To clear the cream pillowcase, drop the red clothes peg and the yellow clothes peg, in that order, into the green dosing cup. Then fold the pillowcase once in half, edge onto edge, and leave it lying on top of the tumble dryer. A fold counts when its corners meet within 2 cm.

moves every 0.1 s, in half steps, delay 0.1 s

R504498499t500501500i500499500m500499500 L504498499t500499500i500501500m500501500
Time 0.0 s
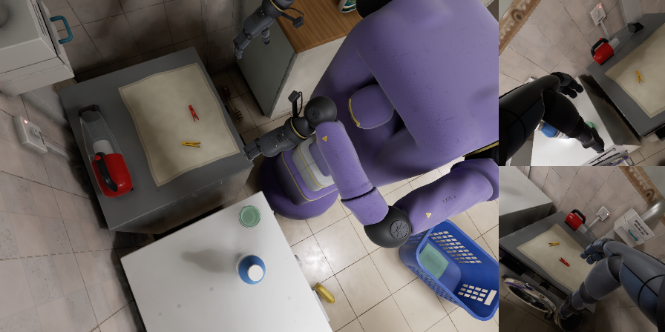C573 R524671393500600500410500456082t517489604i526592607m507592607e571615474 L531672311501600500590499543083t517511604i526408607m507408607e593639256

R489494496t500504501i500497500 L511488486500502502500t500497501i500503500
R464486488500500502500t500515503i500489501m500494501 L524474466499504504500t500490503i500508502m500504501
R448484487499500504500t500508502i500496500m500498500 L531466453499504504500t500499500i500502500m500502500
R440482485t500516502i500491501m500496501e454642466 L536462446499504506500t500498501m500499500
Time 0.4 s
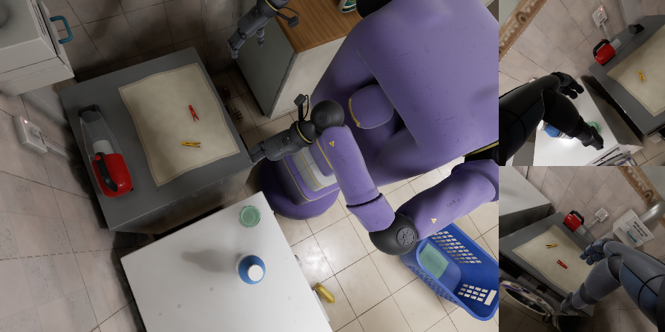C573 R518669391499600499410499456074t517497606i526587607m507587607e568622473 L534669306499600500591501542078t517506606i526412607m507412607e595638252

R429478480499500504500t500500499i500497499m500497499e445624443 L544454438499506506500t500495501i500503500m500500499
R420474473499500504500t500499499i500490500m500490500 L550448429497508505500t500499501i500500499m500499500
R415476469499500504500t500497498i500497499m500497499 L553446424496508507500t500490502i500507501m500503501
R412474471497500505500t500507500i500489500m500489500 L553444424498506508500t500499499i500504500m500504500
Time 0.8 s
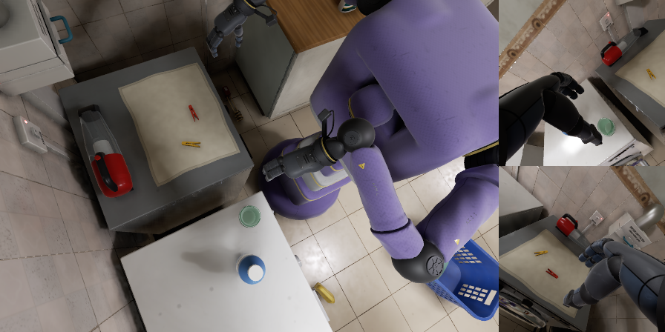C573 R501664387497600498410496456063t517501606i526580607m507580607e557648463 L543659292494600498593506537076t517504606i526412607m507412607e604635239

R412474473i500495500m500498500 L553444424498506508500t500500499e575474436
R412472473499500506500t500502500i500498500m500498500 L553444425496508507500i500503499m500503499
R412472473499500506500t500508500i500495500m500495500 L553444424497508505500t500500499i500504500m500504500
R427478478499500506500i500495500m500495500 L553444424499508506500t500497500i500504500m500504500
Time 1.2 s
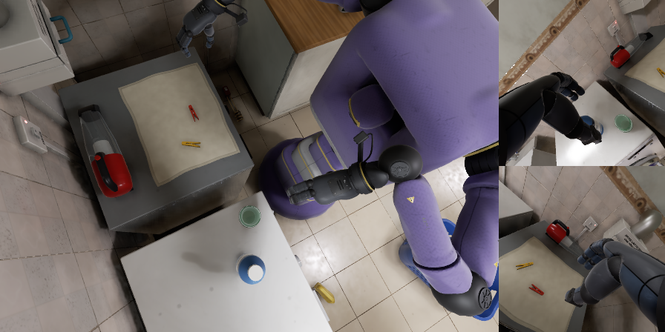C573 R481659381494600497410493456053t517507606i526576607m507576607e545653447 L554648275488599497594513532069t517502606i526417607m507417607e620630225

R462488488t500502500 L551444423498508508500t500496500i500505500m500505500
R492494498t500502500i500495500m500495500 L553444424496508507500t500496500i500504500m500504500
Rt500506499i500494499m500497499 L553444425496508507500t500496500i500504500m500504500
Rt500500499i500497500m500497500 L551444425498506508500t500496500i500505500m500505500
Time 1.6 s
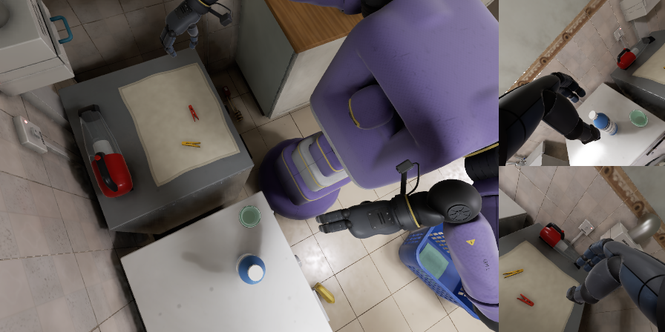C573 R473657378492600496411491456042t517512606i526569607m507569607e540653439 L564636258482598496595518526060t517497606i526422607m507422607e641627216

R502498500t500507499i500493499m500496499 L551444423498506508500t500496500i500505500m500505500
Rt500499500i500499500m500499500 L551446423498508508500i500505500m500505500
L551446425496508507500t500497500i500504500m500504500
L544454438497506505500t500497500
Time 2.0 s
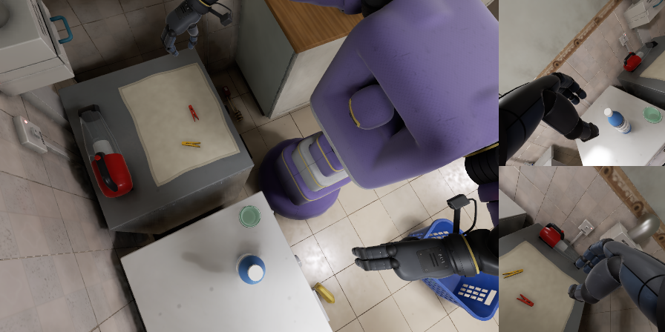C573 R473657378492600496411491456034t517516605i526565606m507565606e540653439 L575624241476597496595524520050t517494606i526428607m507428607e661625213

L525474469t500496500
Lt500495499i500505499m500503499
Lt500499500i500501500m500501500
L500498502
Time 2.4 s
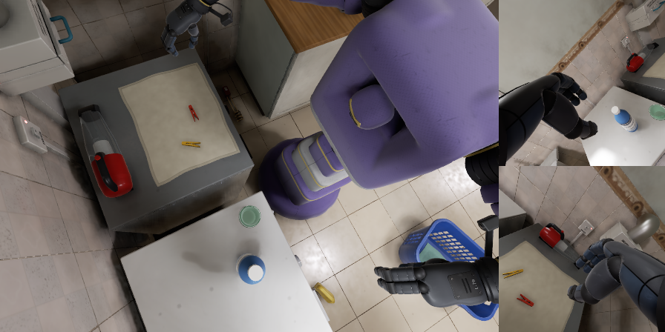C573 R473657378492600496411491456036t517514605i526566606m507566606e540653439 L579620235475597495595526518042t517489605i526431606m507431606e669625213

Lt500501500
L504496501i500499500m500499500
R503494503
R505494503 L503496503
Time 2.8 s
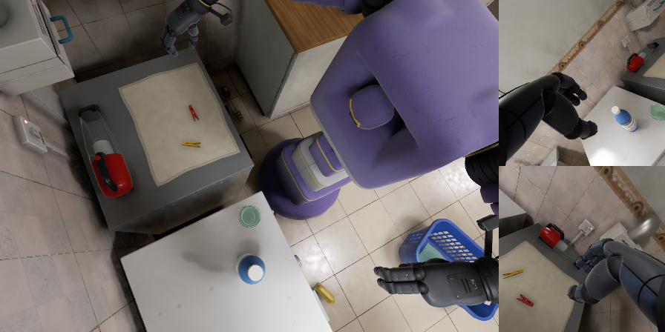C573 R473657378492600496411491456036t517514605i526566606m507566606e540653439 L579619235475597495595526518044t517490606i526430607m507430607e669625213

hold
hold
L504498501
hold
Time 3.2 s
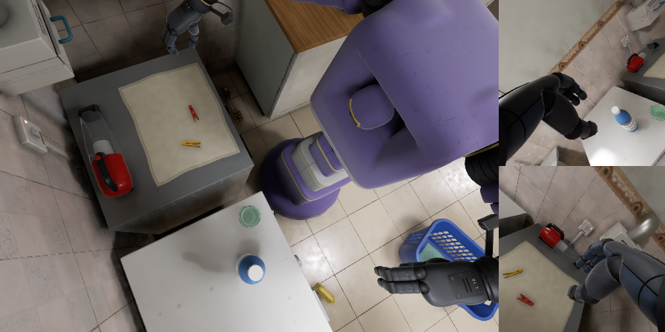C573 R474656379492600496411491456036t517514605i526566606m507566606e540653440 L579619235475597495595526518044t517490605i526430607m507430607e669625213

R502500500 L502500500
R502506500e497512495 L502506500e496508499
R502516500e495524493 L502514500e494522499
R502524500e495532493 L502524502e490534498
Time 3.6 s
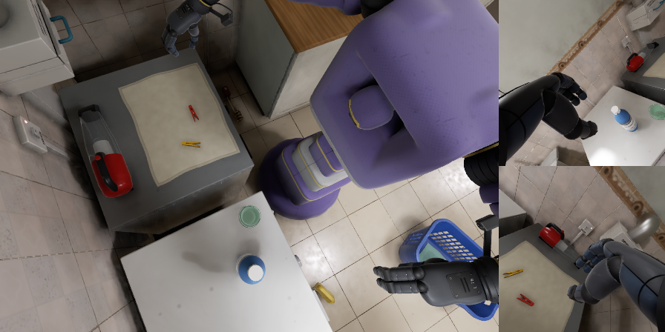C573 R474658379492600496410491456036t517514605i526566606m507566606e540654440 L579621235475597495595526518044t517490605i526430607m507430607e669625213

R502530500e495538495 L502532502e488542497
R502540502e495546497 L502540500e489550496
R502546502e497550497 L502546500e491554496
R502550502e498550498 L502550500e497552497
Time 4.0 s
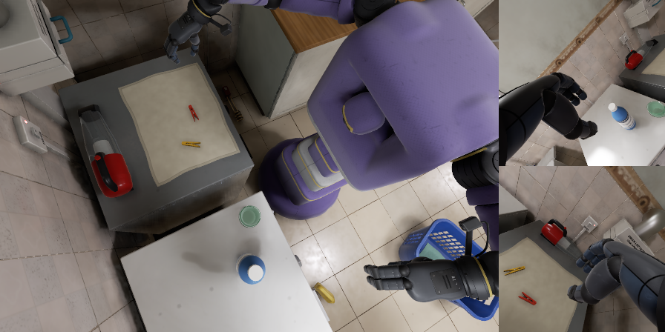C573 R473666379492600496411491456036t517514605i526566606m507566606e540662439 L579629235475597495595526518044t517490605i526430607m507430607e668634212

R502546500e498546498 L502546502e497546497
R502536500e495540497 L502536502e493542496
R502534502500500500500e494540499 L502534500e493540496
R502538502e494544499 L502538500e493544496
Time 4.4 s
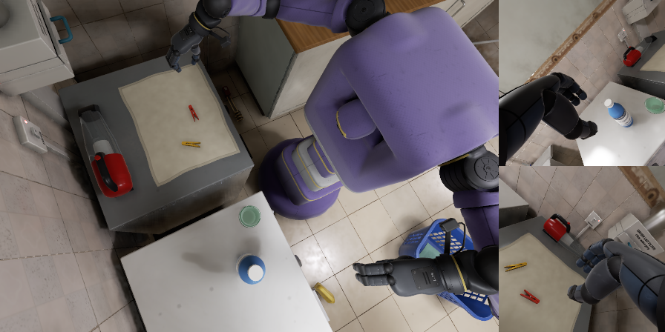C573 R473676378492600496411491456036t517514605i526566606m507566606e540672439 L579639235475597495595526518044t517490605i526430607m507430607e667644212

R502540500e495546497 L502540500e491546496
R502538500e495542497 L502538500e491544496
R504536501e494540499 L504536501e493542496
R503534503e492540498 L503534503e491542496
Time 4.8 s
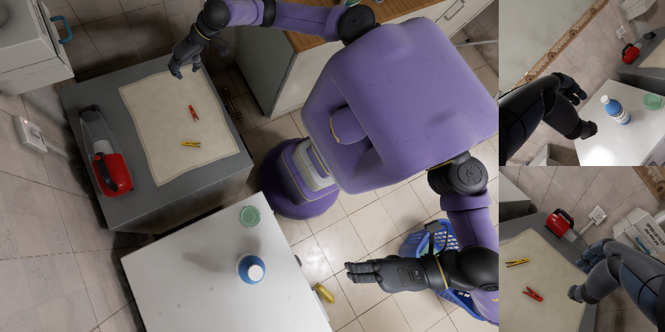C573 R473686378492600496411491456036t517514605i526566606m507566606e539682439 L579648234475597495595526518044t517490605i526430607m507430607e666654211

R502538502e492544498 L502538502e491544496
R500538500e492544498 L500538500e489544496
R502540500500500498500e492544498 L502540500e491546496
R502536502e492542498 L503538503e491544496
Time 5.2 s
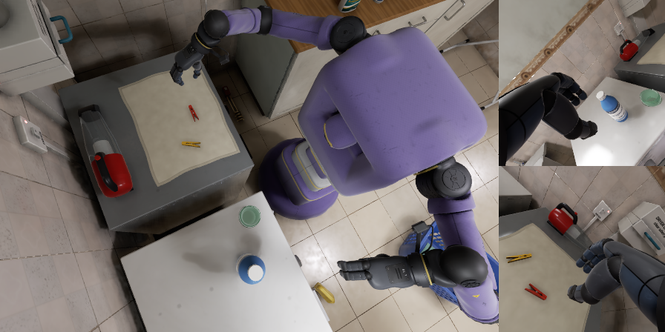C573 R473695378492600496411491456036t517514605i526566606m507566606e538691440 L578657234475597495595526518044t517490605i526430607m507430607e665664210

R502538502e494544501 L503540503e493542494
R502540500e494546501 L502540500e493544494
R504542501e494548501 L502542500e491546494
R502538500e494546501 L502540500e489546494
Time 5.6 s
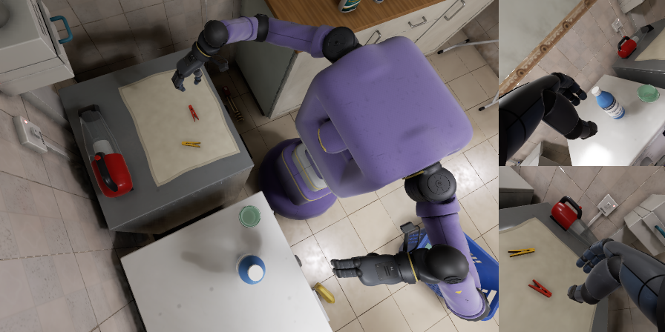C573 R473704378493600497411492456036t517514605i526566606m507566606e536701440 L578666235475597495595526518044t517490605i526430607m507430607e664673209

R502536500e494544501 L502538500e489544494
R502534502e494542501 L502536500e491540494
R502538502e494542501 L504538501e493540494
R502536500e494542501 L503536503e491540494
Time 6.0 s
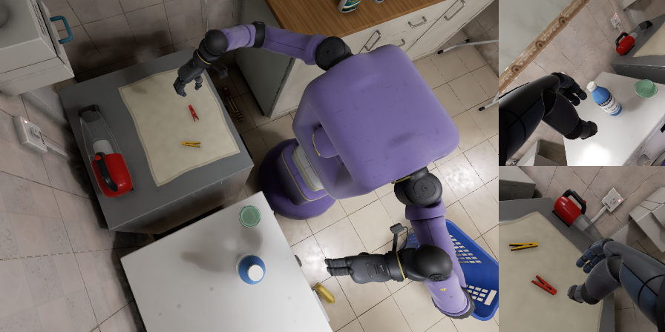C573 R473712379493600497411492456036t517514605i526566606m507566606e535710441 L578675234475597495595526518044t517490605i526430607m507430607e663683208

R502536500e493542503 L503536503e491540494
R503536503e493542503 L504536501500500500500e491542494
R503536503e493542503 L504536501e491542494
R504530501500500502500e491540502 L503532503e487540493
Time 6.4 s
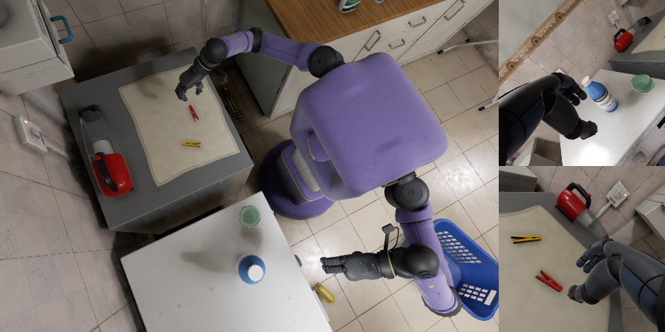C573 R473721379493600497411492456036t517514605i526566606m507566606e534719442 L579684235475597495595526518044t517490605i526430607m507430607e662691207

R504524501e488538499 L503524503e477542491
R502514502e490526498 L504516501e481532494
R502504502e496512499 L504506501e491516496
R503496503 Le496504499
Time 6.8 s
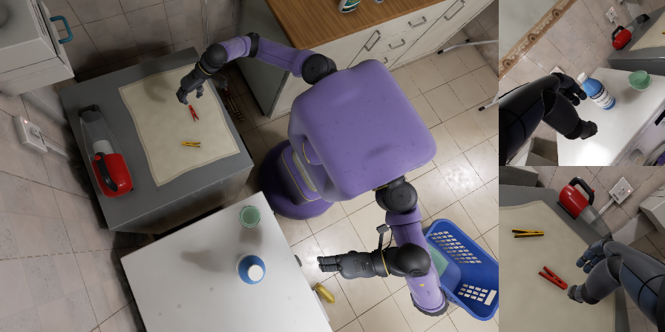C573 R473726379492600497411491456036t517514605i526566606m507566606e532727442 L579689235475597495595526518044t517490605i526430607m507430607e659699206

R504498501
hold
hold
hold
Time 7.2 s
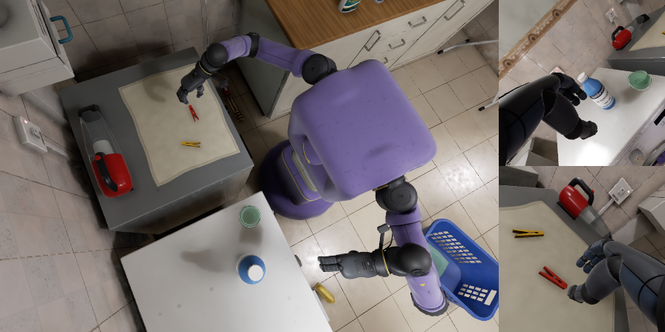C573 R474726379492600497411491456036t517514605i526566606m507566606e532727443 L579689235475597495595526518044t517490605i526430607m507430607e660700206

R499532487498500500500t500503500i500498500m500499500
R495564474t500507499i500495499m500497500
R495570474t500504500i500498500m500499500
R498560481t501510498i500492498m500496499
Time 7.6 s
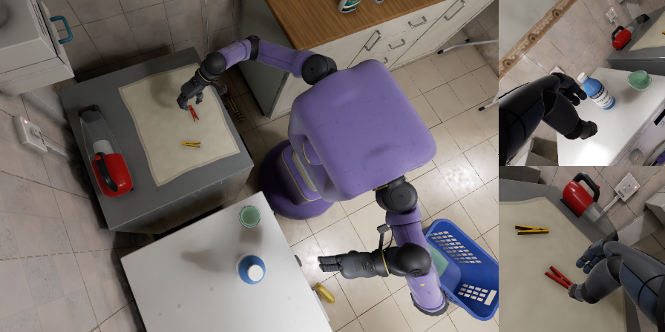C573 R473735375492600496411491456030t517518605i526564606m507564606e533730442 L579689235475597495595526518044t517490605i526430607m507430607e660700205

R500548490t500502500i500498500m500499500
R501536496t500509499i500493499m500496500
R502526500t500499501i500499501m500500501
R504522501t500507499i500494499m500498500
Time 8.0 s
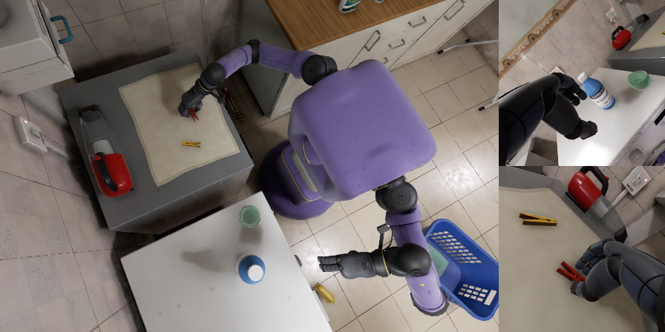C573 R472743373492600495411491456020t517524604i526560606m507560606e535735441 L579689235475597495595526518044t517490605i526430607m507430607e659700205

R500524500t500494502i500501501m500501501
Rt500492502
Rt500489502
Rt500489502
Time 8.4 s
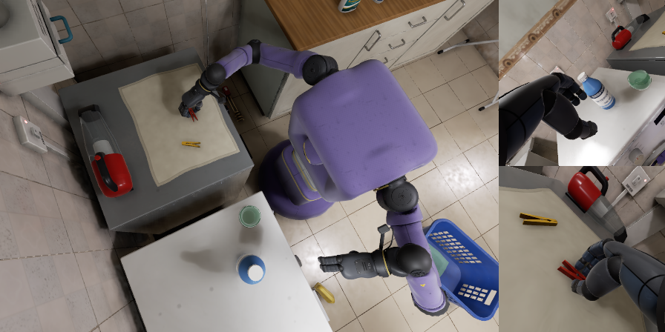C573 R472744373492600495411490456019t517525604i526560607m507560607e535735441 L579689235475597495595526518044t517490605i526430607m507430607e659700206

R503522503t500497502i500495500m500495500
R503512503t500500502 L501496504
R503504503i500494500m500494500
R502502502t500501501i500494500m500494500
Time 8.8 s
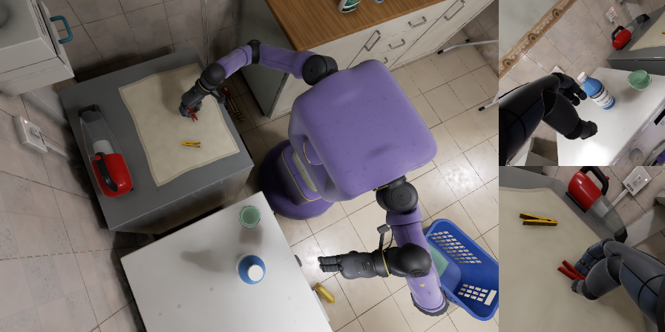C573 R472743373492600496411491456014t517526605i526556607m507556607e535735441 L579689235475597495595526518044t517490605i526430607m507430607e659700205

R503502503t500498501i500499500m500494500
Rt500499500i500499500m500498500
Rt501508498i500494497m500496498
Rt501515495i500489495m500493497
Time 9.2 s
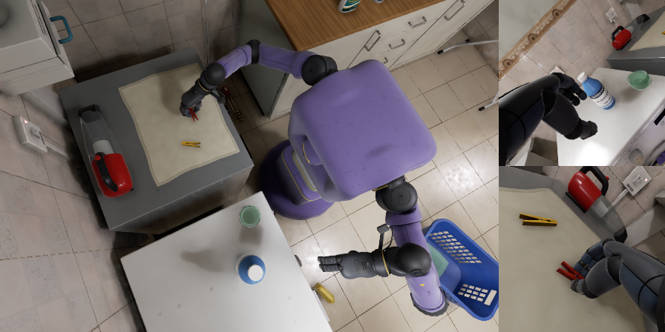C573 R472743373492600495411491456012t517526606i526554607m507554607e535735441 L579689235475597495595526518044t517490605i526430607m507430607e659700205

R504498499t502520493i500486493m500491496
R512476482501496504500m500492497
R523450462502494509500i500487494
R531440449506492511500
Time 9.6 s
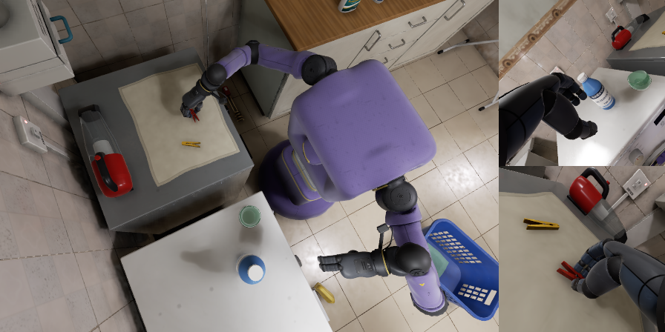C573 R474740370490599496412490454010t517527605i526552606m507552606e534735440 L579689235475597495595526518044t517490605i526430607m507430607e659700205

R537446441507488514500
R543458432508486520500
R547468422511482523500
R550472419511480525500
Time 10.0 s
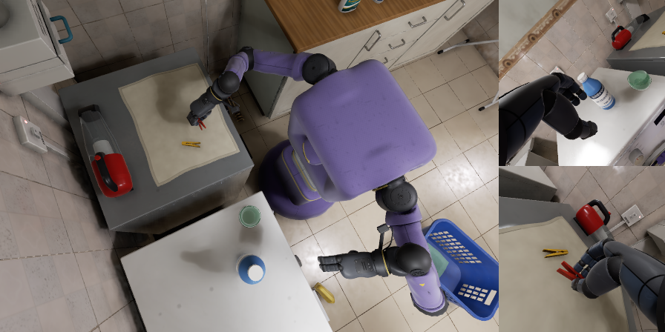C573 R482730356478598501418482446010t517527605i526552606m507552606e528733431 L579689235475597495595526518044t517490605i526430607m507430607e659700205

R550472419511482525500
R550474419511482525500
R550474419511480525500
R550476421511480525500
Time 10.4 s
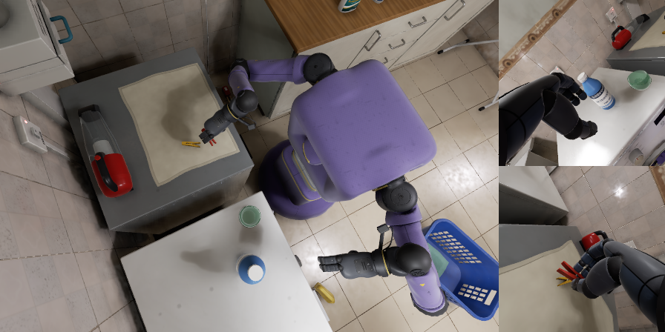C573 R492725338460591505431473433010t517527605i526552606m507552606e521733416 L579689235475597495595526518044t517490605i526430607m507430607e659700205

R549478423511482525500
R549482425511482525500
R547484424511480525500
R547484424511482525500
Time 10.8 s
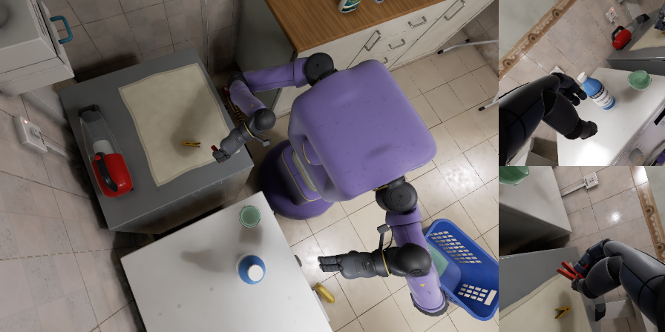C573 R502721321442581506447468422010t517527605i526552606m507552606e518731399 L579689235475597495595526518044t517490605i526430607m507430607e659700206

R550486421511482523500
R553488417511482523500e503476421
R553490413509482523500e507476420
R553494413509482523500e515480423
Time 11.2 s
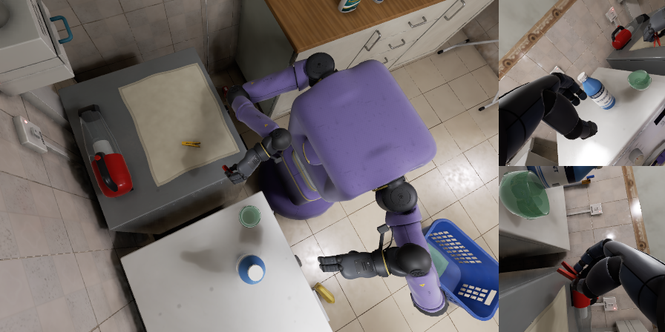C573 R512718303428569504464467413010t517527605i526552606m507552606e518727382 L579689235475597495595526518044t517490605i526430607m507430607e659700205

R553498415509482523500e520482427
R552500419509484523500e523482431
R550502421509484523500e526484436
R550502421509482523500e526478438
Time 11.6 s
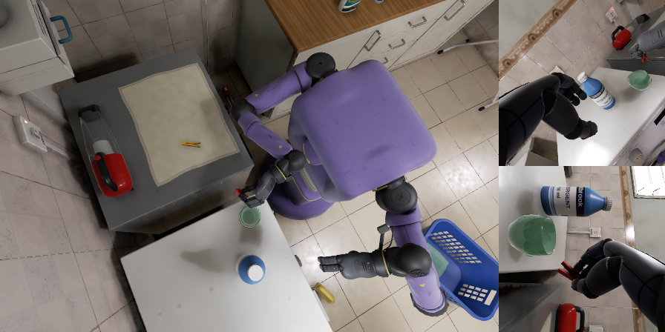C573 R523718284417556499481470407010t517527605i526552606m507552606e522722365 L579689235475597495595526518044t517490605i526430607m507430607e659700205

R549502427508482520500e520460445
R530500455505490513500e511464468
hold
R502498502500498500500
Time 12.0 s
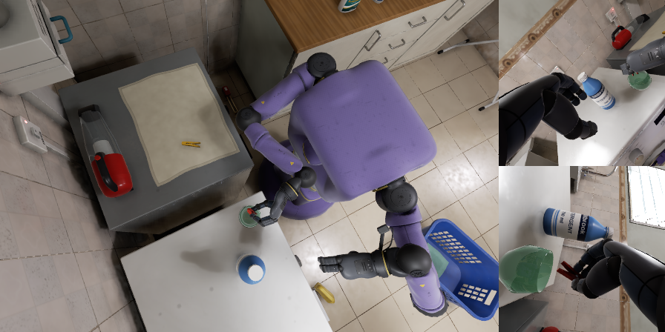C573 R530718270411545494493474404010t517527605i526552606m507552606e526715354 L579689234475597495595526518044t517490605i526430607m507430607e659700205

hold
hold
hold
hold
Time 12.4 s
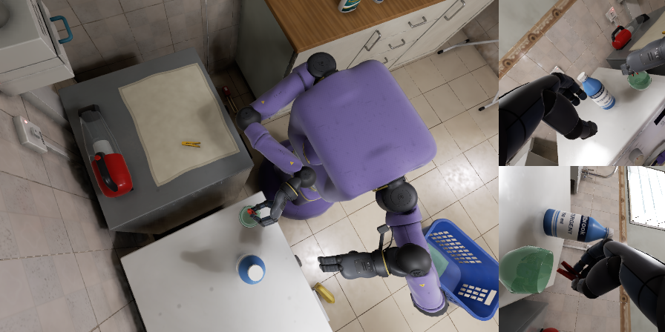C573 R530718270411545493494474404010t517527605i526552606m507552606e526715354 L579689235475597495595526518044t517490605i526430607m507430607e659700205

R499498506
R497498505
hold
hold
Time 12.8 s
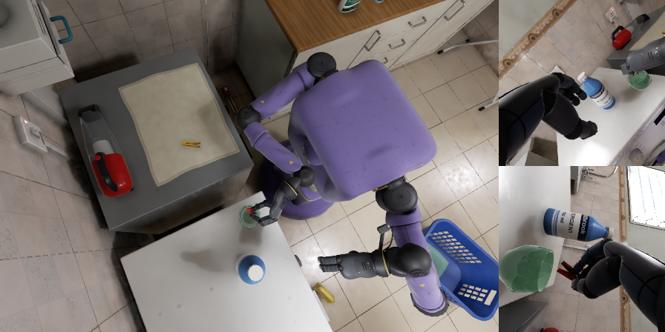C573 R530718271411545493494474404010t517527605i526552606m507552606e526715354 L579689235475597495595526518044t517490605i526430607m507430607e659700205

hold
R499514506e495496505
R494530507e494504511
R492534509e495514513
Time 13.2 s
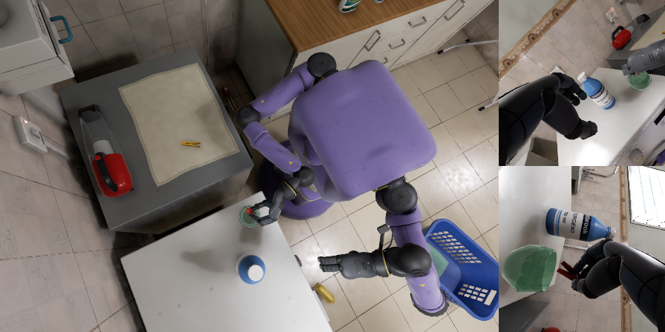C573 R529721271411545494493474404010t517527605i526552606m507552606e525715355 L579689235475597495595526518044t517490605i526430607m507430607e659700205

R494532509t501514496i500490496m500494498
R497520505t500505499i500497499m500498500
Rt500499500i500501500m500501500
Rt500497500i500503500m500503500
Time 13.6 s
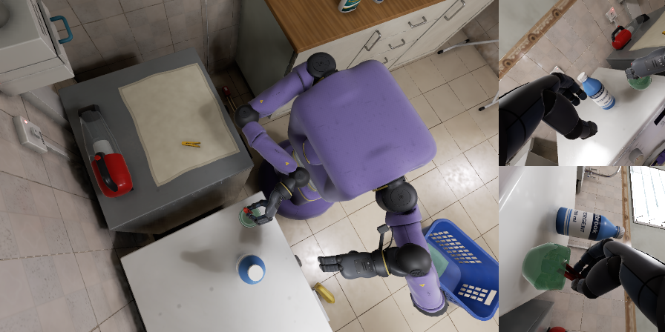C573 R528727272411545494493474404011t516526606i526553607m507553607e525718357 L579689235475597495595526518044t517490605i526430607m507430607e659700205

Rt500495500i500505500m500505500
Rt500493500i500508500m500508500
Rt500495500i500506500m500506500
hold
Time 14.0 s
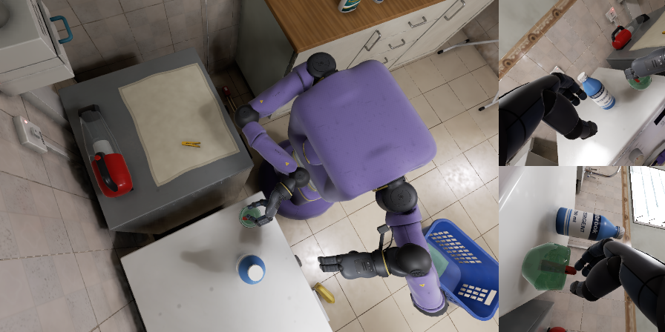C573 R528727272411546494493474404023t516520606i526559607m507559607e525718357 L579689235475597495595526518044t517490605i526430607m507430607e659700205

hold
Rt501500500
hold
hold
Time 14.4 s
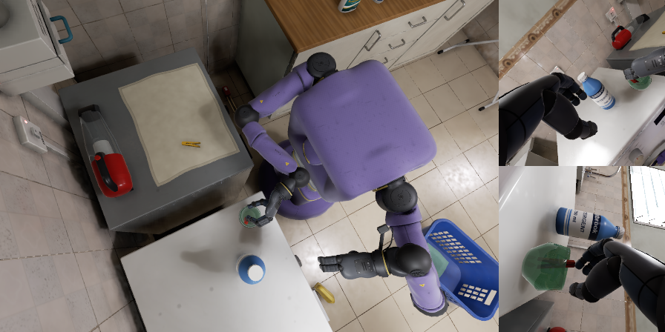C573 R528727272411546494493474404027t517519606i526561607m507561607e525718357 L579689235475597495595526518044t517490605i526430607m507430607e659700205

hold
R480468528500500492500
R456442554501498484500t500499500i500501500m500501500
R443450565503496476500
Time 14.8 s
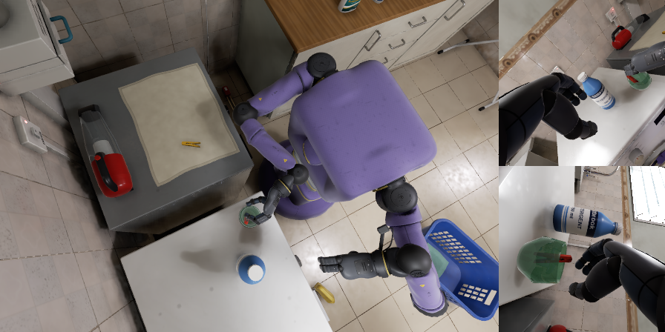C573 R525722276413549493493474404027t517519606i526561607m507561607e523717359 L579689234475597495595526518044t517490605i526430607m507430607e659700205

R443472565502494470500t500498500i500502500m500502500e464490582
R440488569503494468500e468496591
R439498573503494468500t500498500i500502500m500502500e475504597
R437502574503494466500t500498500
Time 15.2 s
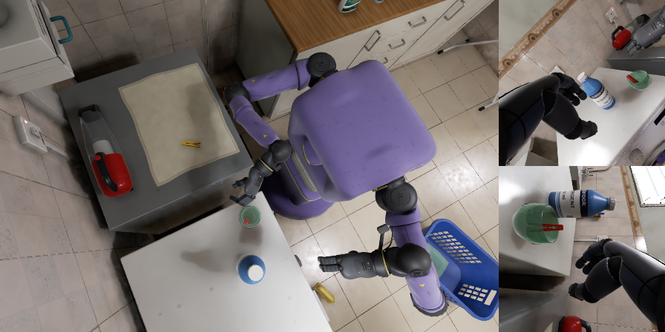C573 R512718290426567491492478403030t517517606i526563607m507563607e515714377 L579689235475597495595526518044t517490605i526430607m507430607e659700205

R435504574503494466500t500497500i500502500m500502500
R435504572503494466500t500498500
R437506572504492464500t500498500i500502500m500502500
R437508572501492465500
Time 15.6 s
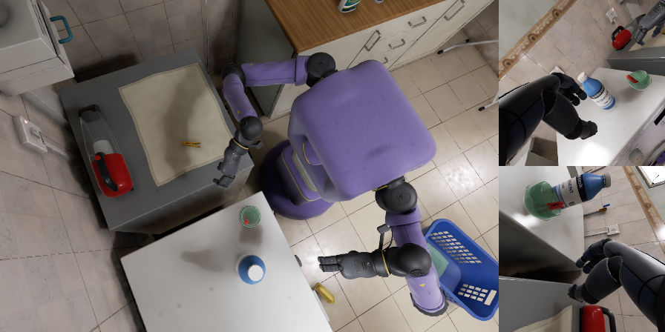C573 R499720305447584490491483402034t517515606i526565607m507565607e513715397 L579689235475597495595526518044t517490605i526430607m507430607e659700205

R437510574501494465500
R434514578503494466500
R432514579503494468500
R432518579505494468500
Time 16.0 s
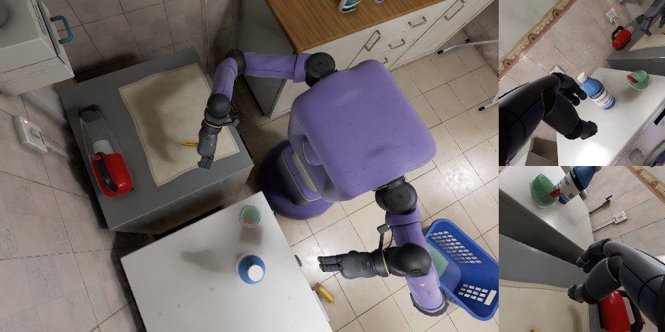C573 R485723322470595489492486401036t517514606i526566607m507566607e514715412 L579689235475597495595526518044t517490605i526430607m507430607e659700205

R434520578505494468500
R435518576503494468500
R440518571502494470500
R464510543502496482500
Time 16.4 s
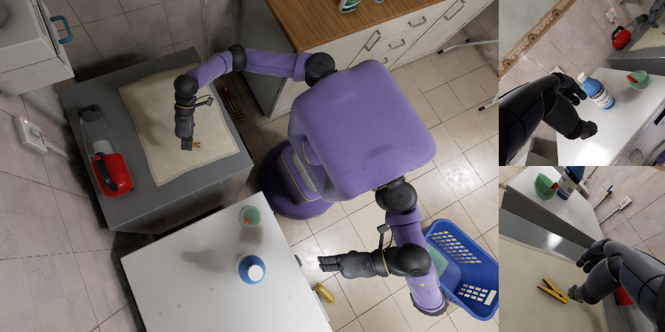C573 R471727339494599491494490401036t517514606i526566607m507566607e515715417 L579689235475597495595526518044t517490605i526430607m507430607e659700205

R491502514
R502496502
hold
R504504499t500502500i500498500m500499500e500496500
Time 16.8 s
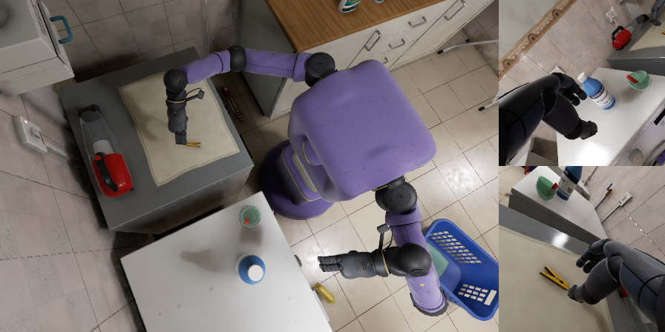C573 R468728342500600491495491401036t517514606i526566607m507566607e515714416 L579689235475597495595526518044t517490605i526430607m507430607e659700205

R517534489t500506499i500496499m500497499
R528560484500502502500t500504500i500496500m500496500
R521564488t500505499i500496499m500497499
R511546496t500502500i500497500m500497500
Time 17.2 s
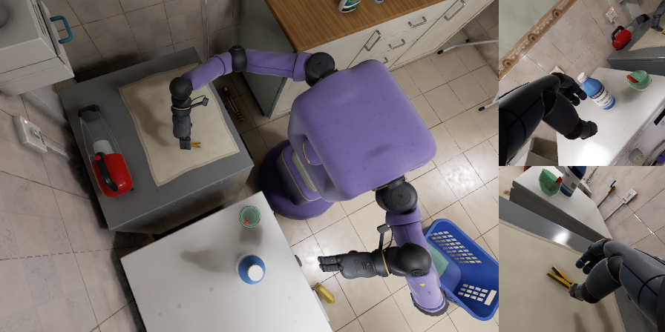C573 R471737340499600491494491401029t517518605i526563607m507563607e516717418 L579689235475597495595526518044t517490605i526430607m507430607e660700206

R504532499t500504500i500496499
R502524500t500500501i500499500
R502514500t500505500i500496499m500498500
Rt500498500i500500501m500500501
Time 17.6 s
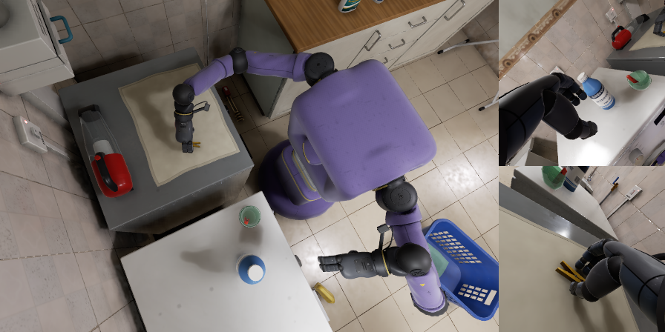C573 R471743339499600491494491401024t517521605i526560606m507560606e518721419 L579689235475597495595526518044t517490605i526430607m507430607e660700206

Ri500501500m500501500
R502506500
Rt500502501i500495500m500495500
R502502502i500495500m500495500
